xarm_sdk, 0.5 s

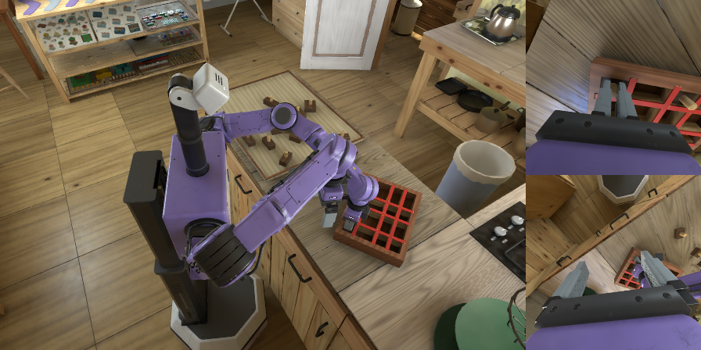R 393 -160 336, 0 0 -100, 0 100 0, 94. L 548 -60 72, 0 0 -100, 55 84 0, 14. Base. Camera 180 -664 1067, 6 66 -75, 100 -10 0
right.set_servo_cartesian([392.7, -160.4, 336.0, 180.0, 0.0, -180.0])
right.set_gripper_position(850)
left.set_servo_cartesian([547.6, -60.4, 71.7, 179.9, -0.1, 146.8])
left.set_gripper_position(122)
base.move(0.0, 0.0, 0.0)

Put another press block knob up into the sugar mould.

right.set_servo_cartesian([392.3, -160.7, 336.1, 180.0, 0.0, -180.0])
left.set_servo_cartesian([547.1, -61.2, 71.5, 179.9, -0.1, 146.8])
left.set_gripper_position(360)
